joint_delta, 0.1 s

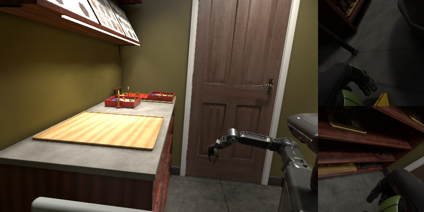R joints 105 92 -98 112 65 -72 49, 426 -496 609, 0 -1 -100, 89 -45 0, 7, tips 15 31 124, 15 63 126, 6 43 74, -10 41 66, -21 39 60. L joints 6 48 -96 54 73 34 -8, 153 371 53, 0 0 -100, -88 47 0, 30, tips 15 -24 124, 23 -69 125, 6 -69 125, -10 -40 66, -21 -39 60. Torso joints 9. Base. Camera 222 694 1196, 44 -87 -22, -89 -45 4

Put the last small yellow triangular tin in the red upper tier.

R500500500500500500500499t501500500i499499500m500500500r500500500l499500499 L505502496496493500512501t500500500i500500500m500500500r500500500l500500500 B500500500
